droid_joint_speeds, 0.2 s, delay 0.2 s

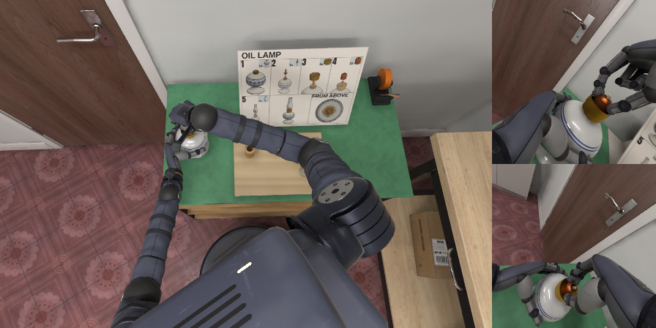R joints 26 26 -37 102 19 -73 25, 555 -136 893, 2 -3 -100, 97 26 1, 21, tips 15 28 125, 24 63 126, 6 65 126, -10 42 58, -21 41 52. L joints 21 1 -51 54 29 10 71, 556 -131 807, 20 -94 -26, -98 -21 0, 96, tips 16 17 119, 22 -105 123, 5 -107 124, -12 -106 122, -28 -104 103. Torso joints 781. Base. Camera 132 -56 1753, 23 -18 -96, -61 -79 0

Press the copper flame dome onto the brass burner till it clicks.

[0.00, 0.00, 0.00, -0.01, 0.00, 0.00, 0.00, 0.95, 0.000, 0.000, 0.000, 0.000, 0.000, 0.000, 0.000, 0.000, 0.000, 0.001, 0.001, 0.010, 0.000, 0.001, 0.005, 0.01, 0.00, -0.01, -0.01, 0.00, 0.00, 0.01, 0.03, 0.000, 0.000, 0.000, 0.000, 0.000, 0.000, 0.000, 0.000, 0.000, 0.000, 0.000, 0.000, 0.000, 0.000, 0.000, 0.000, 0.000, 0.000, 0.00]
